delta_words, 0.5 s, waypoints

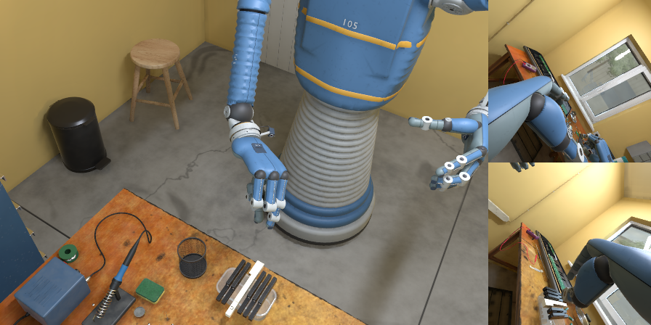R 95 986 724, -5 76 -65, 47 -56 -69, 13, tips 27 48 198, 28 102 200, 11 70 120, -18 65 106. L 536 838 863, -99 3 -15, -15 -11 98, 154, tips 26 17 196, 37 -167 199, 7 -168 200, -22 -169 194. Camera 1190, 3 73 68, 100 -4 0

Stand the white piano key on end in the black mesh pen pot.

R right 4 down 53 near 49 tipaway 6 ccw 11 tipleft 35 open 1t500500500i500501500m500500500r500500500 L right 0 tipaway 0
